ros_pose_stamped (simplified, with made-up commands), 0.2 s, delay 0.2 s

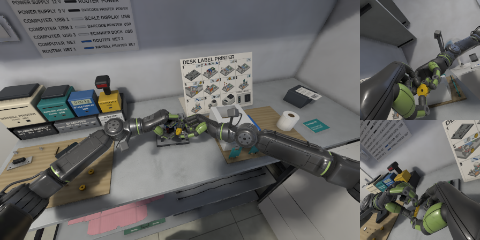R 474 -3 975, -18 92 -34, 98 20 0, 19, tips 15 23 124, 15 71 125, 6 43 74, -10 40 66, -21 39 59. L 480 2 972, 6 -80 -60, -32 56 -77, 14, tips 17 -24 107, 18 -61 108, 6 -45 63, -10 -42 56, -22 -42 51. Base. Head 0 44. Camera 105 0 1380, 72 0 -69, 0 -100 0
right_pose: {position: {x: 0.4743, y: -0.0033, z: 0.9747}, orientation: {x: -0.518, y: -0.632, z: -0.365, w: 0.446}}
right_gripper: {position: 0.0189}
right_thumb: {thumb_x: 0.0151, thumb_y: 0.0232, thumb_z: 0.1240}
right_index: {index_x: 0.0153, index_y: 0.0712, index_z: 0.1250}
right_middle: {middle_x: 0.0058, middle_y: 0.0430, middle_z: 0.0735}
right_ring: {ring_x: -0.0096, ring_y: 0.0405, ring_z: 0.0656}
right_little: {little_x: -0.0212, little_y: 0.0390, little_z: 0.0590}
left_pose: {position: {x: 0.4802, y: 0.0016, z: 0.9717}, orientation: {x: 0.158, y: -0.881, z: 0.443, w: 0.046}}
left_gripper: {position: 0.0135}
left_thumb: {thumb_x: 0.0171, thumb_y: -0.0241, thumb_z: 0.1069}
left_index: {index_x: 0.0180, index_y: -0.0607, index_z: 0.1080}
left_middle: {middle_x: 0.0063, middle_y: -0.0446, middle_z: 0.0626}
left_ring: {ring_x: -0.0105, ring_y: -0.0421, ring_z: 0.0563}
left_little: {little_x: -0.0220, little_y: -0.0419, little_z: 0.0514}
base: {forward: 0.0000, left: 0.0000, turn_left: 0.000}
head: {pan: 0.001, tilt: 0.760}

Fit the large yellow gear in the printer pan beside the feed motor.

right_pose: {position: {x: 0.4735, y: -0.0006, z: 0.9735}, orientation: {x: -0.519, y: -0.631, z: -0.365, w: 0.446}}
right_gripper: {position: 0.0216}
right_thumb: {thumb_x: 0.0147, thumb_y: 0.0208, thumb_z: 0.1245}
right_index: {index_x: 0.0153, index_y: 0.0722, index_z: 0.1250}
right_middle: {middle_x: 0.0063, middle_y: 0.0431, middle_z: 0.0740}
right_ring: {ring_x: -0.0096, ring_y: 0.0404, ring_z: 0.0666}
right_little: {little_x: -0.0212, little_y: 0.0390, little_z: 0.0600}
left_pose: {position: {x: 0.4801, y: 0.0015, z: 0.9718}, orientation: {x: 0.159, y: -0.881, z: 0.443, w: 0.046}}
left_gripper: {position: 0.0000}
left_thumb: {thumb_x: 0.0161, thumb_y: -0.0271, thumb_z: 0.1049}
left_index: {index_x: 0.0189, index_y: -0.0552, index_z: 0.1052}
left_middle: {middle_x: 0.0063, middle_y: -0.0447, middle_z: 0.0625}
left_ring: {ring_x: -0.0107, ring_y: -0.0423, ring_z: 0.0562}
left_little: {little_x: -0.0214, little_y: -0.0415, little_z: 0.0516}
head: {pan: 0.003, tilt: 0.759}
